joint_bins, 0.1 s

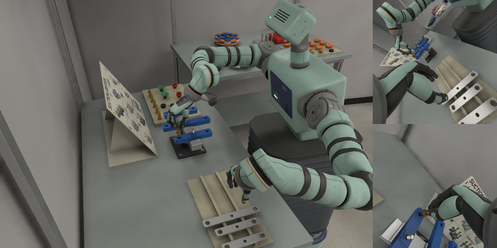R joints 109 20 -64 81 95 -113 109, 552 102 156, 2 -5 -100, 99 12 2, 1, tips 13 32 104, 17 43 104, 4 50 106. L joints 35 85 3 89 164 -124 -20, 439 421 144, 0 0 -100, -13 99 0, 44, tips 13 -11 105, 17 -67 106, 3 -68 105. Torso joints 181. Base. Camera 656 911 750, -13 -80 -58, -98 18 -3

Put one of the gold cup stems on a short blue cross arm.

129 128 127 129 127 127 129 0 128 128 128 128 128 128 128 128 128 128 128 128 128 128 128 128 139 128 128 128 128 128 128 128 128 128 128 128 128 128
